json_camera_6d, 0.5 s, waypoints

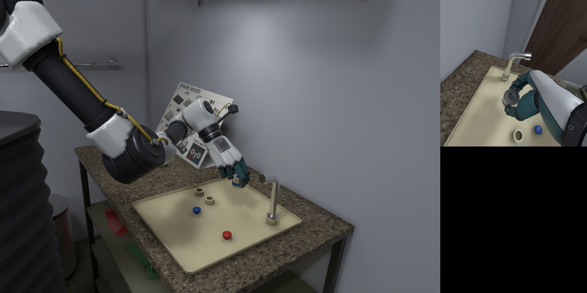R 53 95 906, 25 83 50, 49 33 -81, 34, tips 15 22 124, 23 71 125, 6 71 125, -10 42 56, -22 42 51. Base. Camera 512, 5 -93 -36
{"arm": {"position": [0.053, 0.095, 0.906], "rotation": [0.834, -0.448, 0.323, 0.491, 0.332, -0.806], "gripper": 0.034, "thumb": [0.015, 0.022, 0.124], "index": [0.023, 0.071, 0.125], "middle": [0.006, 0.071, 0.125], "ring": [-0.010, 0.042, 0.056], "little": [-0.022, 0.042, 0.051]}, "base": [0.000, 0.000, 0.000]}

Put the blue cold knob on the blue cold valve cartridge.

{"arm": {"position": [-0.039, 0.003, 0.950], "rotation": [0.546, -0.572, 0.612, 0.825, 0.238, -0.513], "gripper": 0.019, "thumb": [0.016, 0.034, 0.121], "index": [0.023, 0.065, 0.124], "middle": [0.006, 0.066, 0.124], "ring": [-0.010, 0.042, 0.056], "little": [-0.021, 0.041, 0.052]}, "base": [0.000, 0.000, 0.000]}
